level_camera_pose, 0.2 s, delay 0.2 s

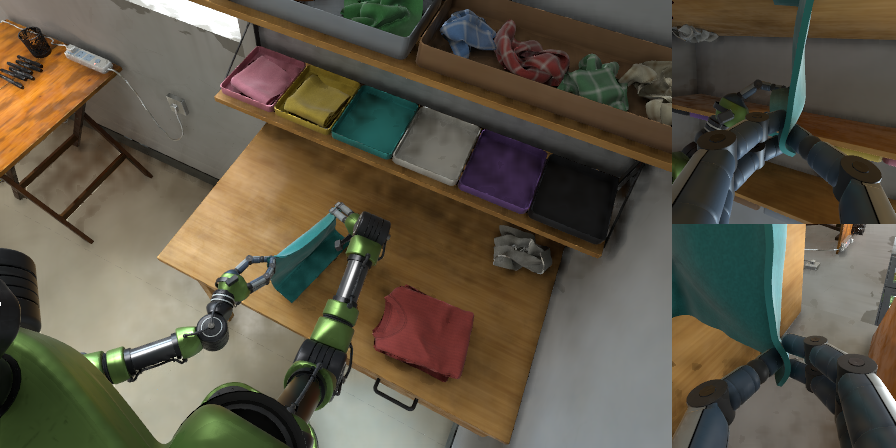R 18 1061 657, -50 46 73, -49 -85 20, 0, tips 0 -8 146, 12 7 148, -12 7 147. L -167 1063 498, 74 12 66, -67 0 74, 0, tips 0 7 146, 12 -4 148, -12 -4 146. Base. Camera 2017, 1 86 50, 100 -1 0
R505765414450546573451415520000t500500500i500500500m500500500 L458766374574512566433500574000t500500500i500500500m500500500 B500500500

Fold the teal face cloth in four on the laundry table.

R498773421451547573450416521000t500518491i500486494m500486493 L452774381576514563436501577000t500482491i500515493m500512494
